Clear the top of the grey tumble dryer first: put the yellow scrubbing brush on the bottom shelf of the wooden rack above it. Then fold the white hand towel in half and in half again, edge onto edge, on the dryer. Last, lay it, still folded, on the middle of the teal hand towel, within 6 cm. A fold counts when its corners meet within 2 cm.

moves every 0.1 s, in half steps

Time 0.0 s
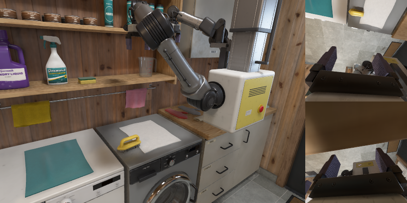C517 R535493572500600500582500557094e604483547 L485504484500600500582500557094e504485410

hold
B500505500
B500517500
B500532500
B500545500
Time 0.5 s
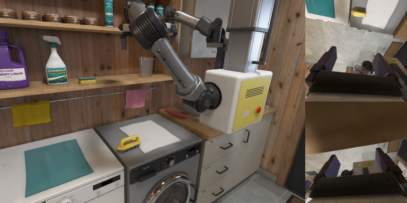C517 R527493567500600500582500557094e598483543 L477504479500600500582500557094e498485406

B500552500
B500553499
B500549499
B499539500
B499525500
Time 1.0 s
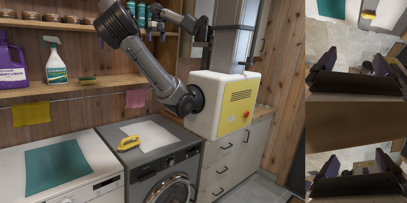C517 R507493553500600500582500557094e576483528 L457504465500600500582500557094e476485390

hold
hold
hold
hold
hold
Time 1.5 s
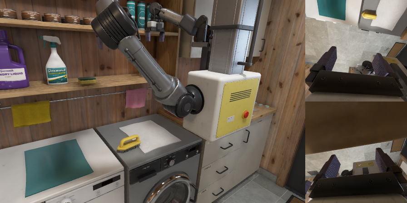C517 R505493552500600500582500557094e575483527 L455504464500600500582500557094e474485389

hold
L500504500
L501524498503506499500
L501550496504512500494
L503580493507518498500
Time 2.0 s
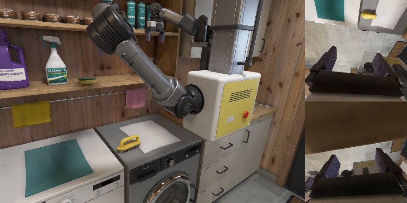C517 R505493552500600500582500557094e574483527 L456512463501600502586498552094e472489387

L504600491509524499489
L505614491511528498500
L506622489511528498490
L506624489511528498500
L504618489511528498495
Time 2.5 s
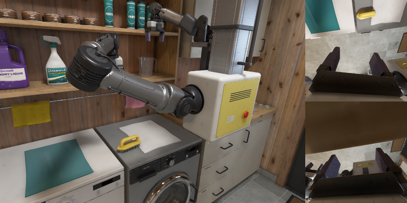C517 R505493552500600500582500557094e574483527 L457541461503599511595493530079e459514376

L504594491509524499500
L504570495507518498500
L502558494504514500500e464634516
L503558497504512500496
L503574497507516498500e482684542
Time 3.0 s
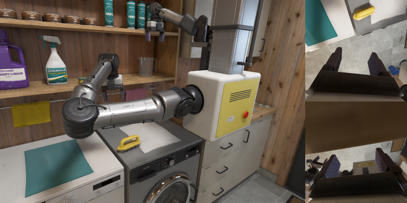C517 R505493552500600500582500557094e574483527 L458564459507598519599491510070e448553378

L503594493509522499500e511684534
L507612492509526499494e537652503
L508620501509530499500e548590469
L508620518511534498500e540530451
L510614536514540497500e523508466
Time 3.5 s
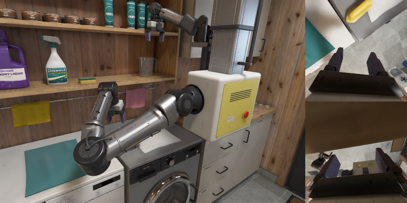C517 R505493552500600500582500557094e574483527 L460595461516595526597489480064e456586376

L512608554518544498500e508510497
L515598574520546499500e493524529
L516586587520546499500e489548562
L516572594518546498500e495570581
L517562590516542497500
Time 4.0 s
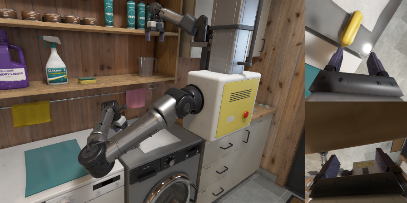C517 R505493552500600500582500557094e574483527 L464620483530590532579495440064e456597387

L515554578514534497500
L510544564513528499500
L507532550511522500500
L503522531506514500500
L501510513
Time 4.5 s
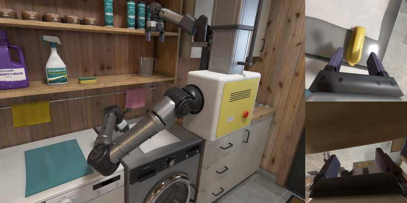C517 R505493552500600500582500557094e574483527 L467629497538586533565500424064e457608403

hold
hold
L507512505500498500494
L515528510500498500489
L524544516500498500500
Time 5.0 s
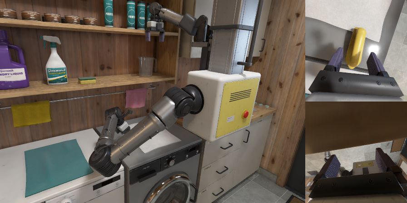C517 R505493552500600500582500557094e574483527 L469633499538587533566500424064e459610404

L525550518500498500486
L523546517
L518538513500500500495
L511528511
L506518507
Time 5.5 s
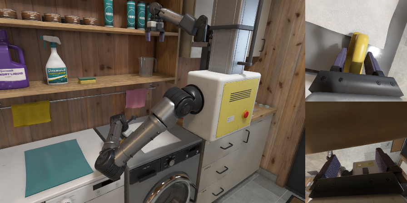C517 R505493552500600500582500557094e574483527 L474643502538586533566500425048e463616407

L503508503
hold
hold
L500498500500498500460
L500498500500498500460
L500500500500500500460
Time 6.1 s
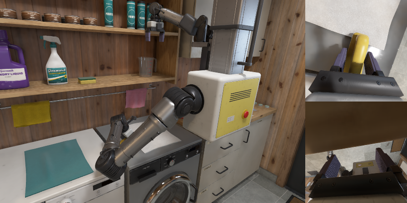C517 R505493552500600500582500557094e574483527 L474644503537587533567500425044e463617407

hold
L500500500500500500461
hold
hold
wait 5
R508522497500508500495 L500480500
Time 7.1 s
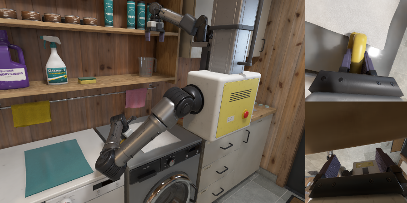C517 R505493552500600500582500557094e574483527 L474644503537587533567500425026e463617407

R516546491500514500486e562472523 L500454500
R525568486499522502500e577470529 L499426502500494500500e484486509
R530586482501528503477e580478532 L497408501500488500500e480482514
R536600477501530503500e576490543 L499392502500484500500e474476518
R539606476499532502484e566496540 L501382503500480500500e470470527
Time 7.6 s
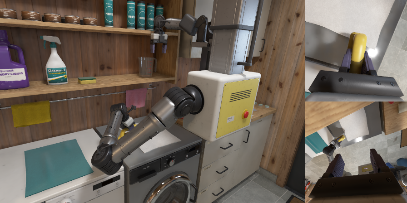C517 R513514548498600501593501537069e594477536 L474623503534587536572500431026e458612410

R541608477499534502500e553498531 L502378505500476500500e471468536
R539610476499534502487e544506531 L503378508501476498500
R539610476499534502500e532506523 L507378509501476498500e463452552
R538610480499534502497e521506517 L509378510500476500500e451424546
R537610482499536502500e513512522 L507380509500478500500e447404540
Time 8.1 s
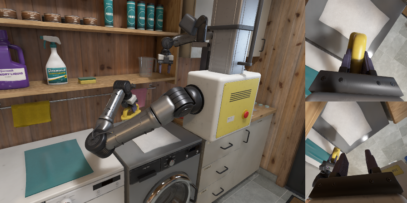C517 R523544542497600502600503505046e604477543 L476590505525587543586501450026e448598421

R535610481499536502500e505520527 L507380509501478498500e452396537
R536610484499536502500e495516519 L510378508501478498500e462398543
R535612486501536503500e488520521 L510378508500476500500e470394544
R535612487501534503500e478526524 L508380512500476500500e476388540
R533612487499534502500e475540538 L504382519501478498500e484386537
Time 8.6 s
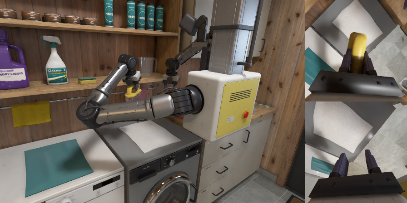C517 R533575538496600503596505472046e602483549 L478557507514587547595500470026e438569433

R533612487499536502500e476558551 L489394541501480498500e494394538
R535612487501536503500e477572560 L473416565502484501500e504420551
R535612487501536503500e478586564 L459450587502490501500e511458562
R535610487499536502500e483604568 L448482602
R533612487499536502500e493630574 L442498608
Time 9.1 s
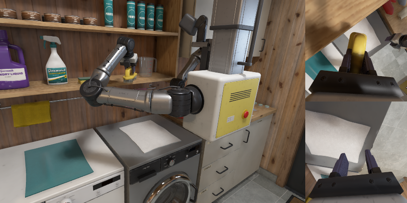C517 R543607534496600505581506442046e595505565 L469538526509587549598499482026e439551447

R533612487501536503500e506652575 L440502608
R533614487501536503500e515660563 L440504608
R530612488501534503500e516656542 L441504606
R524602492501526503500e513632522 L445504599
R515592495501516503500 L451506590
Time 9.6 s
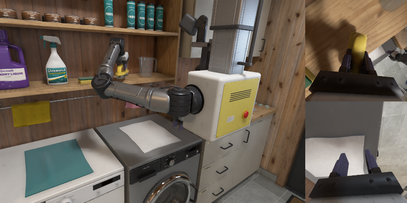C517 R551635531496600506560508421046e598546580 L454538552510587549598499482026e446547466

R507578498502508501500e517598506 L459506574
R503562499 L467508560
R503544499 L480516537
R500530500 L491522518
R500514500 L496516505
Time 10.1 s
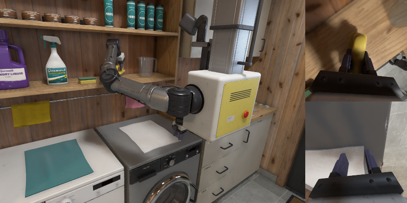C517 R552653531495600508556509418046e599563580 L445541568509587549598500482026e452544476

hold
hold
hold
hold
hold
L500504500
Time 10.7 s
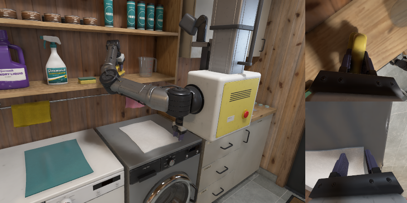C517 R552653531495600507556509418046e599563580 L445542568509587549598500482026e452545476

L500508500
L500510500
L500510500
L500510500
L498510499
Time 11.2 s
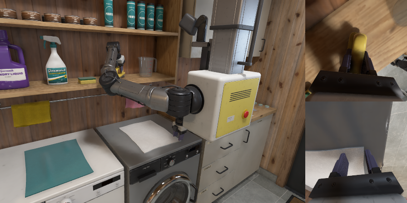C517 R552653531495600507556509418046e599563580 L445544568509587549598500482026e451546476

L500500500
hold
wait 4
L500500500500500500524
hold
hold
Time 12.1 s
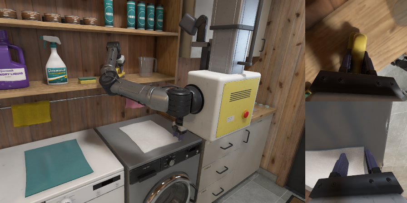C517 R552653531495600507556509418046e599563580 L445544568509587549598500482026e451546476

hold
hold
hold
hold
hold
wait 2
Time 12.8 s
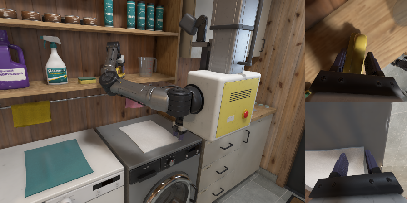C517 R552653531495600507556509418046e599563580 L445544568509587549598500482050e451546476

L497480490
L497460475500500500504
L505448453
L520452435
L544474416
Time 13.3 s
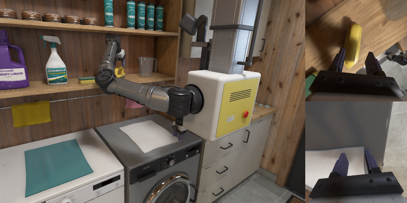C517 R552653531495600507556509418046e599563580 L449534556509586550598500482054e448544470

L561498406500500500496
L570508400e466530432
L572508399499502497494e469516429
L572508399e472494421
L570512400e477492425
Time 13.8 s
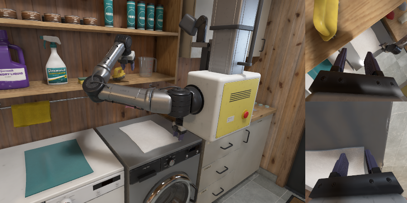C517 R552653531495600507556509418046e599563580 L468535529508586550598501482048e440548450

L568526404e484510441
Re500498500 L568542410498502499500e487520444
L556572425492514505500
L543596442485526511500
L532612461484528513500
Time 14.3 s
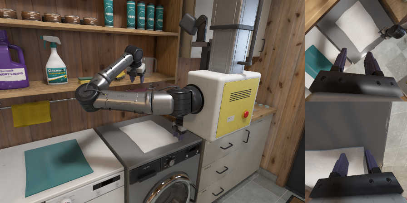C517 R552653531495600507556509418046e599563580 L483553509509590543595505470048e437554436

L526620471485526511500
L522622476485526511500
L519620477485526511500
L519618477487526512500
L519618477486526514500
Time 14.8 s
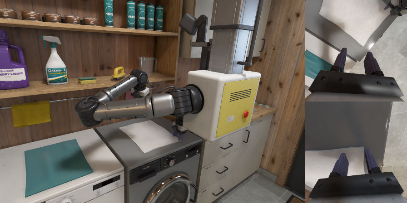C517 R552653531495600507556509418046e599563580 L489587503507596529584510447048e437568430

L519618477486526514500
L519618477487526512500
L517618477487526512500
L517618477487526512500
L519618477486524514500e516546504
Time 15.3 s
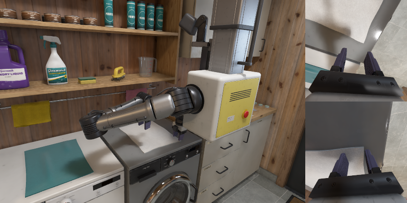C517 R552653531495600507556509418046e599563580 L494620497501599515567510426048e441583428

L517616479486524514500
L513608482489520511500
L511598487493514506500
L505584493497506503500
L501568498
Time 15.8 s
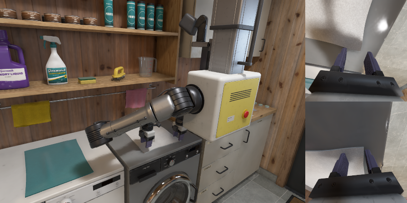C517 R552653531495600507556509418046e599563580 L497647493495600507556509418048e446594428

L501550498500500500500
L500532500
L500516500
hold
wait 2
R501502498 L498502499
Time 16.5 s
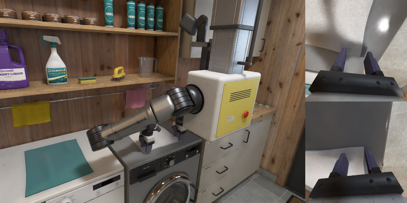C517 R552653531495600507556509418046e599563580 L497653493495600508556509418048e448598427

R501506496 L496506500
R502508494 L494508498
R503508493 L494508498
R503508493 L494508498
R501510496 L496510499
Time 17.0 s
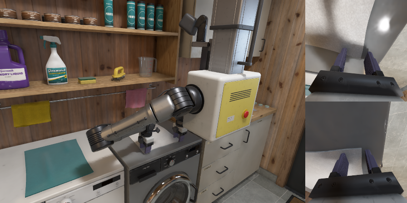C517 R553655529495600507556509418046e599565579 L496655493495600508556509418048e448598426

R501512498 L498512499
R500512500e505518498 L500512500
R500510500e509518499 L500510500
R500510500e507518498 L500510500
R500512500e505518498 L500512500
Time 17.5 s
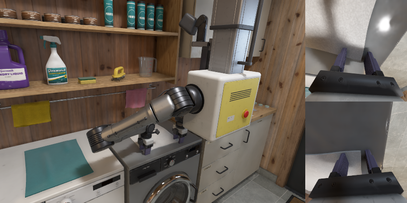C517 R553658529495600507556509418046e600569579 L496658493495600507556509418048e448598425

R500498500e498498499 L500500500
Re494492500
hold
hold
R500500500
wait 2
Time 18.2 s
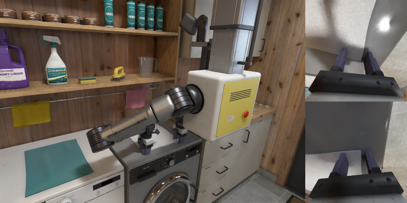C517 R553658529495600507556509418046e600569579 L496658493495600508556509418048e448598426

R499502502 L502500501
R499502502500500500460 L502502501500500500460
R499502502500500500460 L502502501500500500460
R502502501500500500460 L500500500500500500460
L500500500500500500490
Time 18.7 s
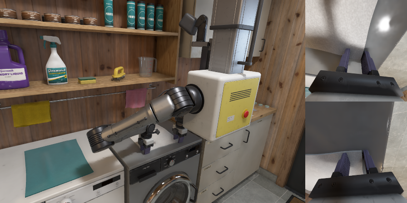C517 R553658529495600507556509418034e600569579 L496658493495600507556509418028e448599426

R500502500500500500490 L500500500500500500490
R501502498500500500490 L500502500500500500490
R500502500500500500490 L500502500500500500492
R499502502500500500493 L500502500500500500477
R499504502500500500494 L500500500
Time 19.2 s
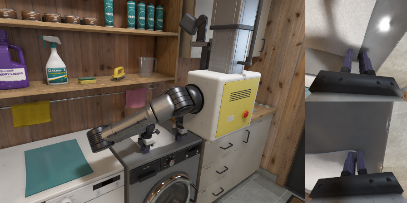C517 R553657529495600508556509418008e600568579 L496658493495600508556509418017e448599426

hold
hold
hold
hold
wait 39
R503498499498500499500 L500494500497500501500
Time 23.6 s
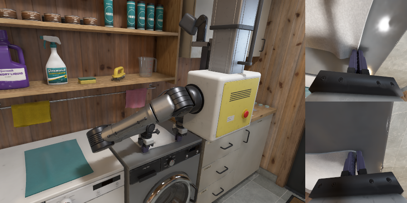C517 R553657529495600508556509418008e600568579 L496657493495600508556509418003e448598426

R503486499496500499500 L501482498496500499500
R501468498495500496500 L501464498496500499500
R501452496495500496500 L501452496496500499500
R501454496496500499500 L501456496495500496500
R501468496496500499495 L503468499
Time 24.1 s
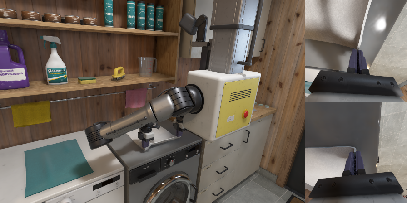C517 R553647529497600504556505417004e601562581 L496647492497600504556505417003e446595427

R501484498 L503484499
hold
hold
hold
hold
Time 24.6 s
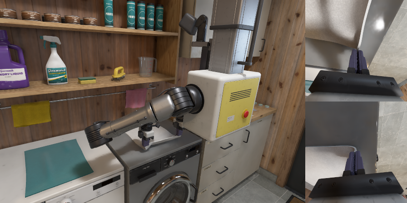C517 R553646528497600504556504417003e602560581 L496646492498600504556504417003e446594427

hold
hold
R501484498498500499500e497480501 L501482498498500499500
R501462496497500497500e499468502 L501462496496500499500
R501438496495500496500e509454505 L501440496494500498500
R504422495493500495500e513444505 L504422495493500495500e493488508
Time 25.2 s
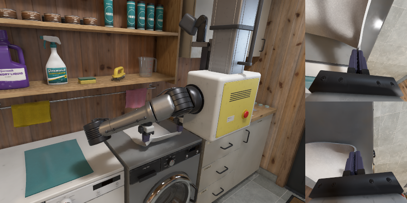C517 R554636528499600501556501417003e602554581 L497636491499600501556501417003e445591428

R504410495493500495500e516436502 L504410495493500495500e485460518
R505406493493500495500e519432501 L505406493491500495500
R502404494491500495500e522434498 L501404496491500495500
R499412502490500492500e523442496 L499412502489500494500
R483452528488500491500 L484450526488500493500
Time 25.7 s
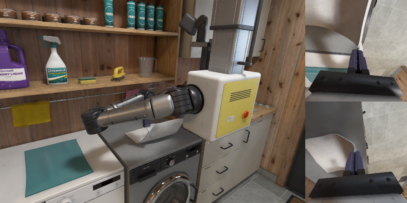C517 R554611527505600494556492418003e608536581 L497611491504600493556492417003e441580434

R464494555488500493500 L466494556488500491500
R455526568488502493500 L456526571490500492500
R454540570489502494500 L453540572491500495500
R453544572491500495500 L452542572491500495500
R453540574491500495500e473534498 L451540573491500495500
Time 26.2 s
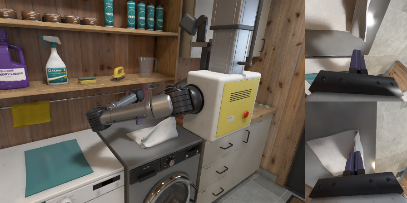C517 R543618544511598484555481419003e608544582 L486618508511598484555480419000e443582443

R463528559493500495500e474522496 L463530559493500497500
R483512528 L483516528
L497506503
hold
hold
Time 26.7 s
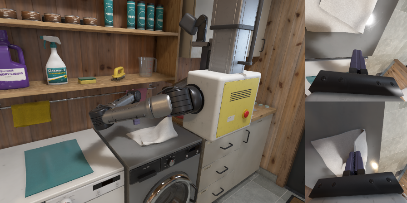C517 R538622551512597481554478419003e605546582 L481622515513597480554477419000e444583448

hold
hold
hold
hold
hold
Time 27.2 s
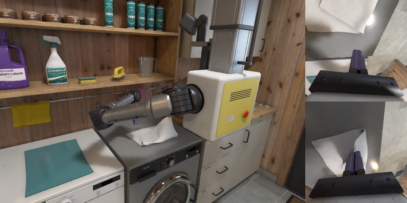C517 R538622552512597481554478419003e605546582 L481622515513597481554477419000e444583448

hold
hold
hold
hold
hold
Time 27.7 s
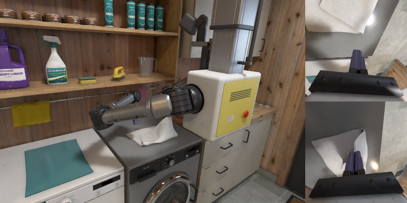C517 R538622551512597481554478419003e605546582 L481622515513597481554477419000e444583448

hold
L501500503498500499540
L511506517493504497540e505492526
L522512532488510493540e513484552
L531518548482514491540e524478578
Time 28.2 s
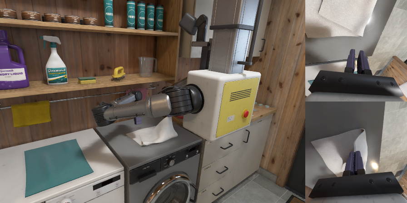C517 R538622551513597481554478419003e605546582 L484624520515595473549469419015e446581454

L536522558478516492540e537482593
L540524564476518491540e549486597
L542524565476518489540e558482601
L540524564476518489539e568480598
L536524563476518491500e580488594
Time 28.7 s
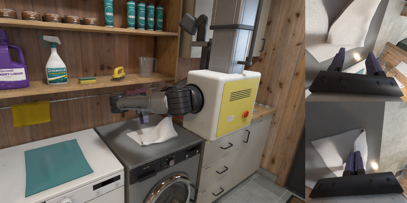C517 R538622551513597481554478419003e605546582 L494630538518584449531446422060e460576482

L538526559476518491500e591490592
L540528553478516490500e600494585
L542540537486512492500e590512562
L540554517493506497500
L534556500
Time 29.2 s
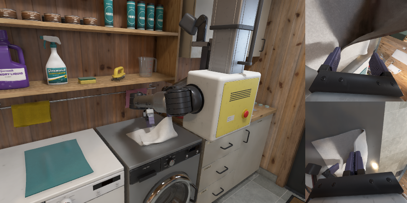C517 R538622552513597481554478419003e605546582 L505641548517574435519433428076e483578501

L526546493
L517532494
L510522497
L504510500
hold
